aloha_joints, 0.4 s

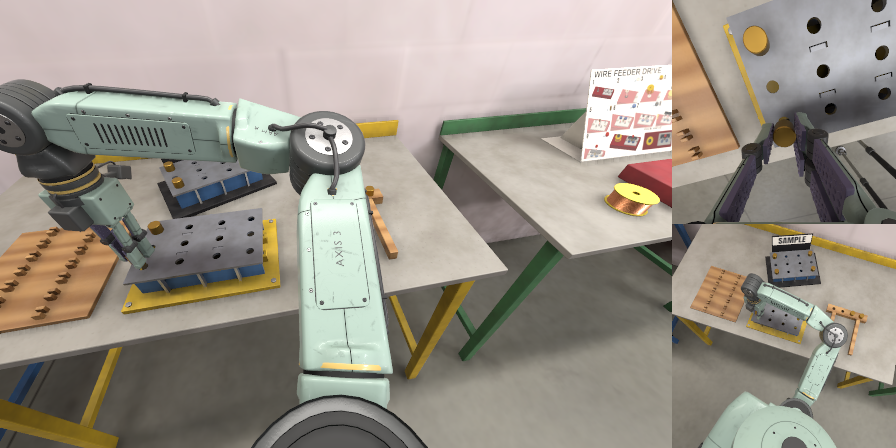R joints 1 111 -80 96 112 -97 -78, 547 383 950, 0 0 -100, -7 -100 0, 23. Torso joints 586. Base. Camera 239 2 1320, 73 2 -68, 3 -100 0
[0.024, 1.930, -1.394, 1.671, 1.948, -1.701, -1.370, 0.19, 0.586, 0.000, 0.000, 0.000]

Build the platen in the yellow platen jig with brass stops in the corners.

[0.026, 1.925, -1.399, 1.675, 1.943, -1.695, -1.372, 0.00, 0.586, 0.000, 0.000, 0.000]
